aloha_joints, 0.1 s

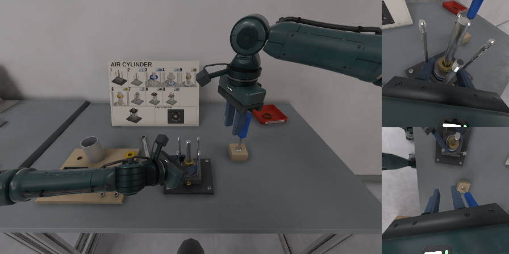R joints 106 31 -91 96 104 -96 135, 457 -109 234, 0 0 -100, 94 35 0, 28. L joints 65 42 -93 119 13 -39 -118, 469 8 72, 61 -62 -50, -71 -70 0, 52. Torso joints 356. Base. Head 0 38. Camera 116 0 496, 79 0 -62, 0 -100 0
[1.131, 0.740, -1.625, 2.080, 0.225, -0.673, -2.054, 0.47, 1.848, 0.538, -1.585, 1.670, 1.821, -1.678, 2.361, 0.25, 0.356, 0.000, 0.000, 0.000, 0.000, 0.663]

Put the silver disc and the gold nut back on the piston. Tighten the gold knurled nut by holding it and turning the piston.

[1.143, 0.742, -1.624, 2.089, 0.239, -0.679, -2.057, 0.56, 1.852, 0.376, -1.589, 1.558, 1.830, -1.661, 2.409, 0.25, 0.357, 0.000, 0.000, 0.000, 0.002, 0.661]
